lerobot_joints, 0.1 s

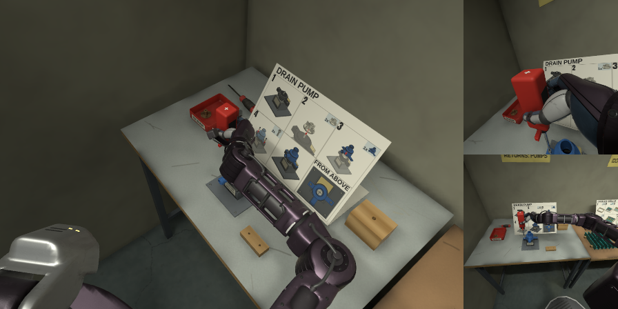R joints 81 14 -81 91 24 -52 123, 612 154 246, 29 78 -56, 96 -24 16, 36, tips 21 14 106, 17 63 106, 3 62 106, -11 60 101, -24 84 88. Torso joints 677. Base. Camera 85 -197 891, 54 35 -77, 54 -84 0
{"j1.pos": 80.6, "j2.pos": 14.0, "j3.pos": -80.7, "j4.pos": 90.7, "j5.pos": 23.5, "j6.pos": -52.0, "j7.pos": 123.2, "grip.pos": 45, "thumb_x.pos": 21.1, "thumb_y.pos": 13.6, "thumb_z.pos": 106.1, "index_x.pos": 17.2, "index_y.pos": 63.3, "index_z.pos": 105.7, "middle_x.pos": 3.1, "middle_y.pos": 61.8, "middle_z.pos": 106.0, "ring_x.pos": -11.3, "ring_y.pos": 60.0, "ring_z.pos": 100.7, "little_x.pos": -23.5, "little_y.pos": 84.0, "little_z.pos": 87.9, "t1.pos": 677.3, "forward.pos": 0.0, "left.pos": 0.0, "turn_left.pos": 0.0}

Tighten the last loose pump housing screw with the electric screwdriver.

{"j1.pos": 80.8, "j2.pos": 14.1, "j3.pos": -81.6, "j4.pos": 90.6, "j5.pos": 23.1, "j6.pos": -51.4, "j7.pos": 124.2, "grip.pos": 27, "thumb_x.pos": 18.4, "thumb_y.pos": 36.3, "thumb_z.pos": 101.7, "index_x.pos": 17.0, "index_y.pos": 56.6, "index_z.pos": 104.5, "middle_x.pos": 3.5, "middle_y.pos": 56.3, "middle_z.pos": 104.5, "ring_x.pos": -10.3, "ring_y.pos": 52.4, "ring_z.pos": 98.7, "little_x.pos": -23.2, "little_y.pos": 83.8, "little_z.pos": 88.0, "t1.pos": 678.8, "forward.pos": -0.1, "left.pos": -0.2, "turn_left.pos": 0.0}
